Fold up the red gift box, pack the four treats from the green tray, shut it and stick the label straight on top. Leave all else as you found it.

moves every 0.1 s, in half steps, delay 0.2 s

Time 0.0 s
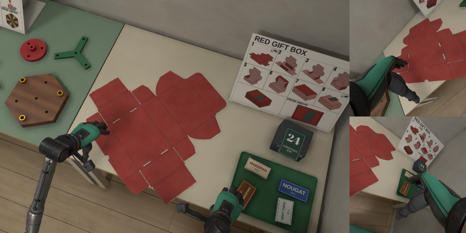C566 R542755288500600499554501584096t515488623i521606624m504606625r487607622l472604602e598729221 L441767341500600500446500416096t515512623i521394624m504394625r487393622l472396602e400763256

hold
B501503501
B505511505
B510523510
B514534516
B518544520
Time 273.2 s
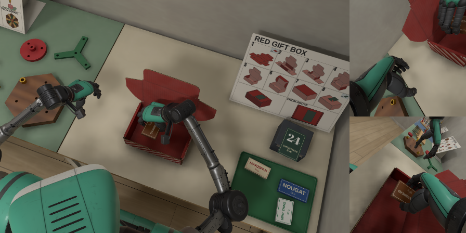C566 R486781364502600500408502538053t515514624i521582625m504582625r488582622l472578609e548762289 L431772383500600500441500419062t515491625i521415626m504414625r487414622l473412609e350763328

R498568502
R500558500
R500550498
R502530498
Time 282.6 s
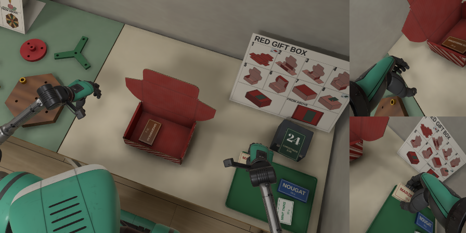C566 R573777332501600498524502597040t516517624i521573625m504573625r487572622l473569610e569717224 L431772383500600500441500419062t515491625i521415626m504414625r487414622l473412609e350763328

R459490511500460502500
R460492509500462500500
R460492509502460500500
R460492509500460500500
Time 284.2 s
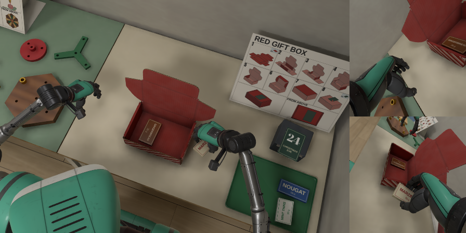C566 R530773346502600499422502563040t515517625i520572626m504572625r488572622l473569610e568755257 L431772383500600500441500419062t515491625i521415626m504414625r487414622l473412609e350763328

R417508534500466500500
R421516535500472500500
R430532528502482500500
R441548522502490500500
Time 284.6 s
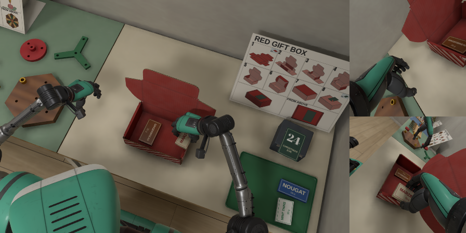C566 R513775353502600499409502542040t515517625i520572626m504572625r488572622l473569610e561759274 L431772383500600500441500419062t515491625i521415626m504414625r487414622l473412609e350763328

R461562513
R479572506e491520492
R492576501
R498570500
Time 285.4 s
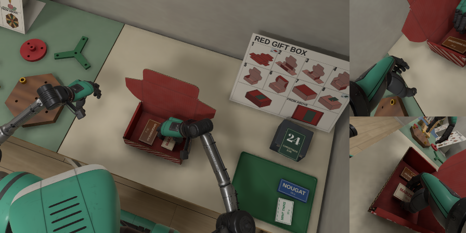C566 R504800357502600500408502538040t515517625i520572626m504572625r488572622l473569610e555768274 L431772383500600500441500419062t515491625i521415626m504414625r487414622l473412609e350763328

R500502500500500500500
Rt499516497i500492498m501496499r500499500
Rt499512498i500494499m501497499
Rt500504500i500498500m500499500
Rt500499500i500501500m499501500r500501500l500501500
Rt500499500i500502500l500502500
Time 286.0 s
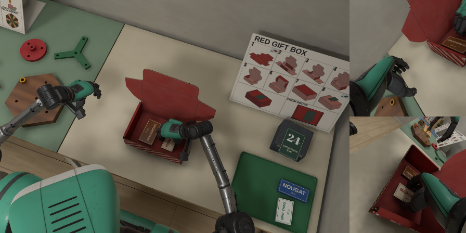C566 R504801357501600500408501538043t515515625i521573625m504573625r488573622l473570610e555768273 L431772383500600500441500419062t515491625i521415626m504414625r487414622l473412609e350763328

Rt500499500i500503500m500502500r500502500l500503500
Rt500498500i500503500m500503500r500503500l500503500
Rt500495500i500508500m500506500r500507500l500507500
Rt500489499i500515500m500511500r500512500l500517500
Rt500487499i500518500m500511500r500512500l500514500
Rt500492499i500516499
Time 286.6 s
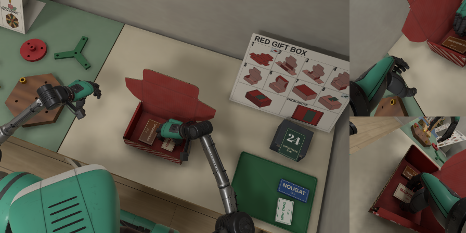C566 R504801357501600500408501538054t515511625i521579625m503579625r488580622l472579610e555768273 L431772383500600500441500419062t515491625i521415626m504414625r487414622l473412609e350763328

Rt500499500i501510499m501506500l500503499
Rt500503501i501500500
R500498500i500495501m501505501
R500484500i500493501
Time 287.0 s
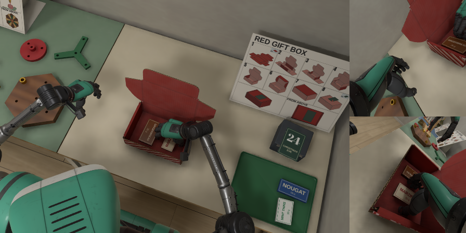C566 R504801357501600500408501538072t515504624i521594625m504587625r488588622l473588610e555768273 L431772383500600500441500419062t515491625i521415626m504414625r487414622l473412609e350763328

R500464500t500501500
R500442500m499499500
R502426500
R511418496m500498500
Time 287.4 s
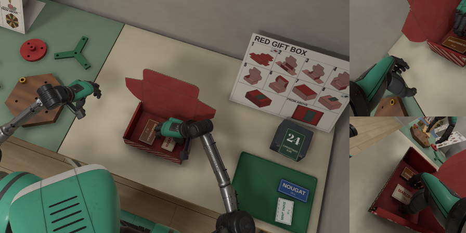C566 R504793357502600500408501538068t515506625i521588626m504589626r488588622l473588609e556766275 L431772383500600500441500419062t515491625i521415626m504414625r487414622l473412609e350763328

R524416492
R539430485498506500500
R551446478498512500500
R553468475500522500500
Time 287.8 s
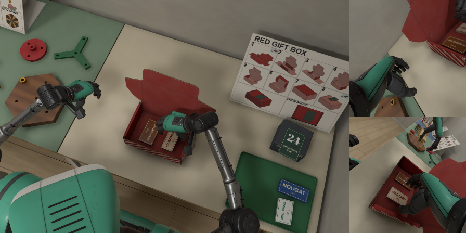C566 R508779355502600500408501539067t515506625i521588626m504588626r488588622l472588609e559761276 L431772383500600500441500419062t515491625i521415626m504414625r487414622l473412609e350763328

R551482474500530500500
R549494478500536500500
R546496480500540500500
R544498479500540500500
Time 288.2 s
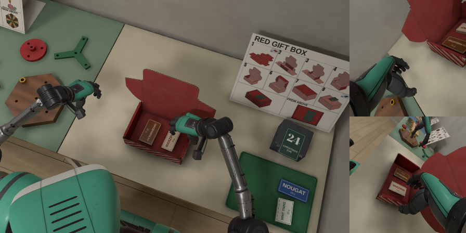C566 R519774351502600500417501556067t515506625i521588626m504588626r488588622l472588609e564758266 L431772383500600500441500419062t515491625i521415626m504414625r487414622l473412609e350763328

R544498479498540500500
R544498479498540500500
R544498479500540500500
R542500479500540500500e516466442
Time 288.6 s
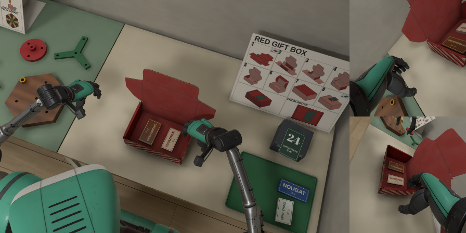C566 R528774346501600499437502578067t515506625i521588626m504588626r488588622l472588609e568754254 L431772383500600500441500419062t515491625i521415626m504414625r487414622l473412609e350763328

R542500479500540500500
R542498479500540500500
R542498479500538500500
R544498479500538500500
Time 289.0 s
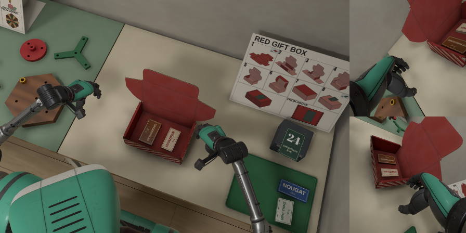C566 R537773342501600499462501592067t515506625i521588626m504588626r488588622l472588609e571747243 L431772383500600500441500419062t515491625i521415626m504414625r487414622l473412609e350763328

R544498479500540500500
R544498479500540500500
R541500477500540500500
R541502473500540498500
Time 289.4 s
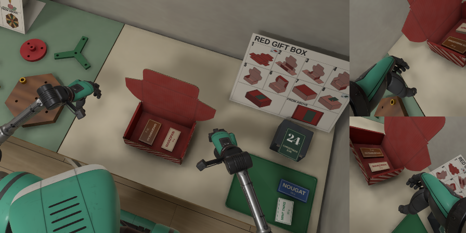C566 R546773338500600499489501599067t515506625i521588626m504588626r488588622l472588609e572737233 L431772383500600500441500419062t515491625i521415626m504414625r487414622l473412609e350763328

R538504468500540500500
R538504466498540500500
R536504466498540500500
R538504468500540500500
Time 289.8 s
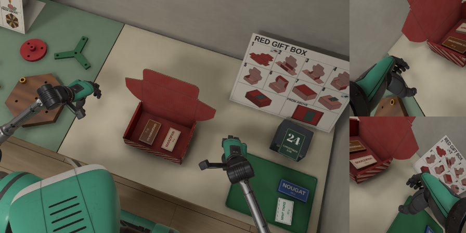C566 R555774331500600498521502598067t515506625i521588626m504588626r488588622l472588609e570721225 L431772383500600500441500419062t515491625i521415626m504414625r487414622l473412609e350763328

R538504466500540500500
R538502466500540500500
R538502466500540500500
R540504467500540500500
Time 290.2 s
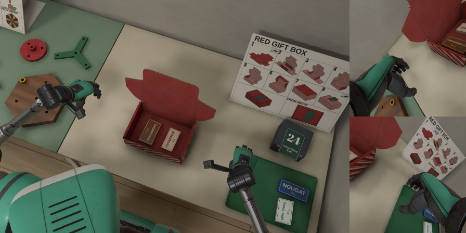C566 R563775324500600499547501588067t515506625i521588626m504588626r488588622l472588609e567709220 L431772383500600500441500419062t515491625i521415626m504414625r487414622l473412609e350763328

R538506466498540500500
R538504466498540500500
R538504466498540500500
R541504465500540498500
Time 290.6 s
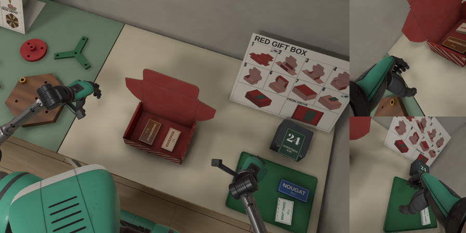C566 R570776318499600498568502574067t515506625i521588626m504588626r488588622l472588609e564704218 L431772383500600500441500419062t515491625i521415626m504414625r487414622l473412609e350763328

R541504465500540498500
R542506467500540500500
R546508470498540500500
R550512470498538500500
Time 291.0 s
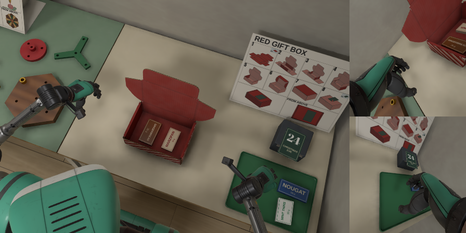C566 R579777311499600499586501551067t515506625i521588626m504588626r488588622l472588609e562702217 L431772383500600500441500419062t515491625i521415626m504414625r487414622l473412609e350763328

R552512469498538500500
R552512469500540500500
R552510469500540500500
R552510471500540500500
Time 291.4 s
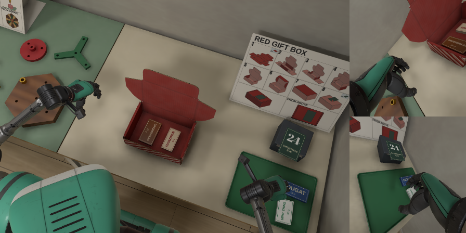C566 R589779305498600499597502526067t515506625i521588626m504588626r488588622l472588609e563702217 L431772383500600500441500419062t515491625i521415626m504414625r487414622l473412609e350763328

R550510470498540500500
R550512468498540498500
R550512468500540498500
R550512468500540500500
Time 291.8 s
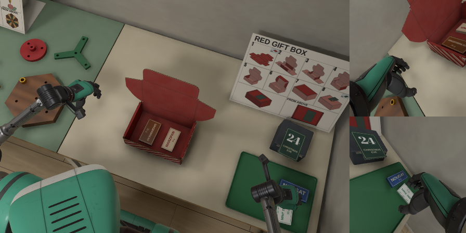C566 R600781299498600499600502497067t515506625i521588626m504588626r488588622l472588609e564705219 L431772383500600500441500419062t515491625i521415626m504414625r487414622l473412609e350763328

R548510470500538500500
R530506481498524500500
R511502494
hold
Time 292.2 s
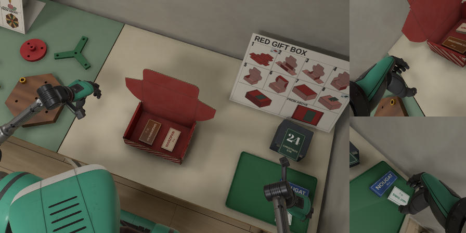C566 R609784293498600500596502473067t515506625i521588626m504588626r488588622l472588609e566708220 L431772383500600500441500419062t515491625i521415626m504414625r487414622l473412609e350763328

hold
hold
hold
R502520500t500495500i500505500m500505500r500506500l500506498
R504540501
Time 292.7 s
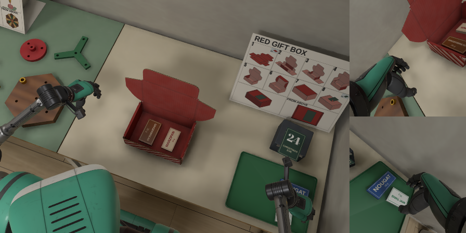C566 R609784293498600499596502473067t515506625i521588626m504588626r488588622l472588609e566709221 L431772383500600500441500419062t515491625i521415626m504414625r487414622l473412609e350763328

R504552499
R502548498t500498500r500501500
R500544500
R498540500
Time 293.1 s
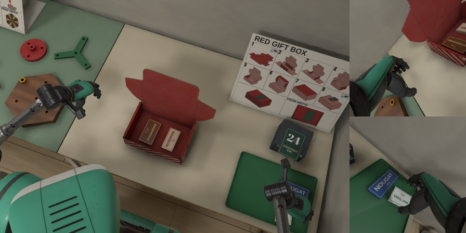C566 R610792293498600499596502473076t515502625i521592626m504593626r488593622l472594607e568713222 L431772383500600500441500419062t515491625i521415626m504414625r487414622l473412609e350763328

R500536498
R500528498
R500516500
hold
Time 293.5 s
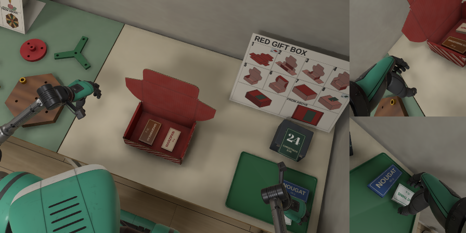C566 R610800293498600499596502473077t515501625i521592626m504593626r488593622l472594607e569717223 L431772383500600500441500419062t515491625i521415626m504414625r487414622l473412609e350763328

hold
R500504500
Rt500502500i500498500m500497500r500498500l500498501
Rt500507500i500492500m500492500r500492500l500492502
Rt500511500i500489500m500488500r500489500l500489502
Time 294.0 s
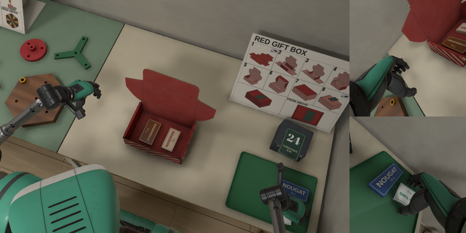C566 R610801293499600499596501473076t515501625i521592626m504592625r488593622l472594607e569717224 L431772383500600500441500419062t515491625i521415626m504414625r487414622l473412609e350763328

Rt500511500i500489500m500488500r500489500l500489501
Rt500510500i500489500m500488500r500488500l500489500
Rt500510500i500488500m500489500r500489500l500491500
Rt500501500i500494500m499500500r500496500l500497500
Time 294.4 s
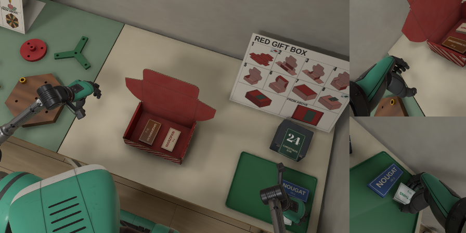C566 R610800293499600499596501473054t515512625i521582626m504580625r488580622l472580610e569717224 L431772383500600500441500419062t515491625i521415626m504414625r487414622l473412609e350763328

Rt500505499i500500499m500501499
Rt500512498i500499499m500501499
Rt500516498i500497499m500497499r500498499
Rt500514499i500495500r500498499
R500498500t500515498i500492499m500493499l500498500
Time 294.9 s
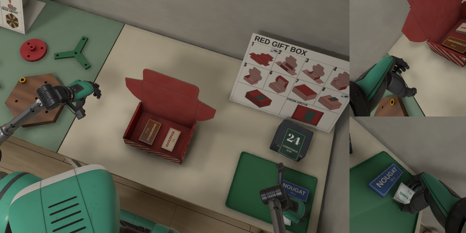C566 R610801293499600499596501473052t515513624i521580625m504579625r488578622l472577610e569717224 L431772383500600500441500419062t515491625i521415626m504414625r487414622l473412609e350763328

R498476500
R496450499r500498500
R490426498
R482418499500498500500
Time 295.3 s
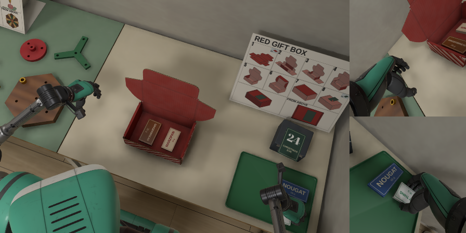C566 R609798293498600499596501473050t516513624i521579625m504578625r487578621l472575610e569714223 L431772383500600500441500419062t515491625i521415626m504414625r487414622l473412609e350763328

R468424507500492500500
R456436521500486500500
R440456538500476500500t499515498i499492500m500495499
R428472552500468502500
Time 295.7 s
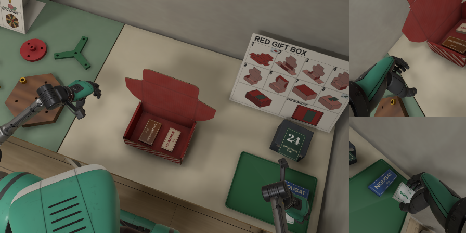C566 R605783294499600500597501476050t516513624i521579625m504578625r487578622l472575610e565707220 L431772383500600500441500419062t515491625i521415626m504414625r487414622l473412609e350763328

R418484563500462502500
R416488564500460502500
R415492566500460500500
R413492568502460500500
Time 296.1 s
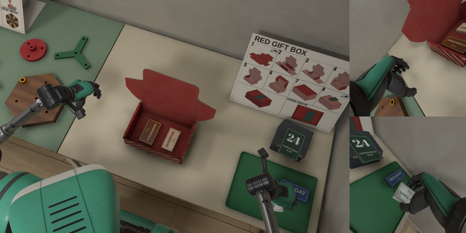C566 R590777305499600499600501499050t515513624i521579626m504578625r487578622l472575610e568712222 L431772383500600500441500419062t515491625i521415626m504414625r487414622l473412609e350763328

R413492568502460500500
R415490566500460502500
R417490567500460502500e499632575
R415490568500458500500e492598580
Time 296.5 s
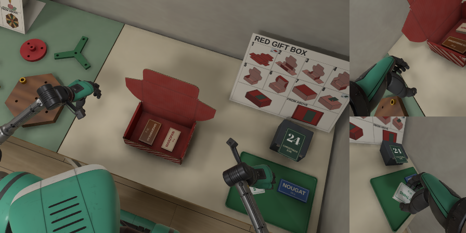C566 R572775318499600499596501527050t515513624i521579626m504578625r487578622l472575610e572735231 L431772383500600500441500419062t515491625i521415626m504414625r487414622l473412609e350763328

R413490568500458498500t498515498
R410492563500460500500
R406494561502464502500
R401496556502466502500
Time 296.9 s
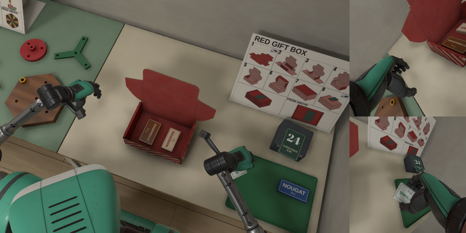C566 R553773334500600498583502556050t514513624i521579626m504578625r487578622l472575610e569752248 L431772383500600500441500419062t515491625i521415626m504414625r487414622l473412609e350763328

R398498551502468500500
R394500548500470500500
R390500548500472500500e462520587
R390500548500472500500
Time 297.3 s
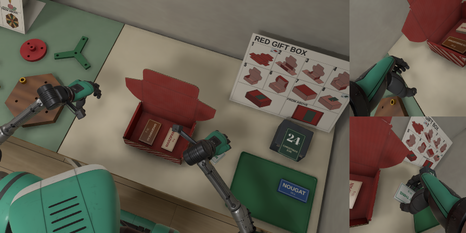C566 R534772344500600498569501572050t514513624i521579626m504579625r487578622l472575610e563760266 L431772383500600500441500419062t515491625i521415626m504414625r487414622l473412609e350763328

R392500548502472500500
R392500548502472502500
R394502546502474502500
R397508545500476502500
